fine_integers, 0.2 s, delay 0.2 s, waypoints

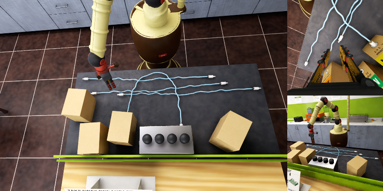R 401 -395 148, 2 -4 -100, 96 28 1, 36. Base. Camera 940 -188 1148, -38 -2 -93, 22 97 -11
40056,-39540,14778,18592,24810,-287,3615,0,0,0

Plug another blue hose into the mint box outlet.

31593,-49343,13476,22066,21878,-571,3616,66,38,1
